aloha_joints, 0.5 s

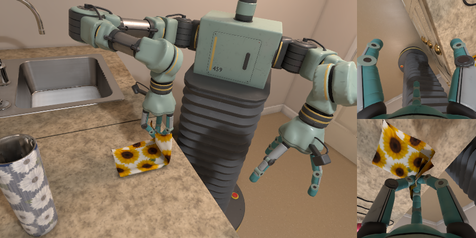R joints 101 36 -97 119 -117 105 94, 424 -144 88, 2 -3 -100, -70 71 -3, 1, tips 0 -8 146, 7 5 145, -7 5 145. L joints 92 48 -78 113 -124 114 -16, 477 200 132, 13 -12 -98, 70 -69 18, 142, tips 0 82 147, 71 -41 146, -71 -41 147. Torso joints 371. Camera 947 63 547, -79 -22 -58, -33 94 10
[1.614, 0.830, -1.354, 1.979, -2.166, 1.981, -0.279, 1.00, 0.000, 0.082, 0.147, 0.071, -0.041, 0.146, -0.071, -0.041, 0.147, 1.768, 0.636, -1.687, 2.084, -2.037, 1.835, 1.649, 0.01, 0.000, -0.008, 0.146, 0.007, 0.005, 0.145, -0.007, 0.005, 0.145, 0.371]

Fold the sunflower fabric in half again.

[1.614, 0.830, -1.354, 1.979, -2.167, 1.982, -0.279, 1.00, 0.000, 0.083, 0.147, 0.070, -0.041, 0.147, -0.070, -0.040, 0.147, 1.608, 0.763, -1.658, 1.611, -1.721, 1.784, 1.060, 0.00, 0.000, -0.001, 0.142, 0.000, 0.000, 0.140, 0.000, 0.000, 0.141, 0.371]
